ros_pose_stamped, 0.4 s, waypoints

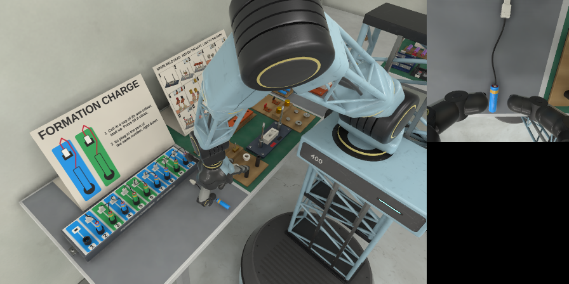R 336 -274 51, -15 -3 -99, -97 -19 15, 23, tips 0 -25 158, 30 122 159, 0 22 160, -30 125 157. Base. Camera 779 184 915, -48 -52 -70, -74 67 1
pose: {position: {x: 0.3355, y: -0.2739, z: 0.0513}, orientation: {x: 0.768, y: -0.636, z: -0.048, w: 0.060}}
gripper: {position: 0.0233}
thumb: {thumb_x: 0.0000, thumb_y: -0.0245, thumb_z: 0.1580}
index: {index_x: 0.0303, index_y: 0.1223, index_z: 0.1592}
middle: {middle_x: 0.0000, middle_y: 0.0220, middle_z: 0.1602}
ring: {ring_x: -0.0303, ring_y: 0.1248, ring_z: 0.1570}
base: {forward: 0.0000, left: 0.0000, turn_left: 0.000}

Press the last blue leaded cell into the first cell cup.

pose: {position: {x: 0.3271, y: -0.2676, z: 0.0352}, orientation: {x: 0.752, y: -0.655, z: -0.050, w: 0.060}}
gripper: {position: 0.0232}
thumb: {thumb_x: 0.0000, thumb_y: -0.0250, thumb_z: 0.1582}
index: {index_x: 0.0303, index_y: 0.1257, index_z: 0.1559}
middle: {middle_x: 0.0000, middle_y: 0.0225, middle_z: 0.1599}
ring: {ring_x: -0.0303, ring_y: 0.1243, ring_z: 0.1565}
base: {forward: 0.0002, left: 0.0000, turn_left: 0.000}
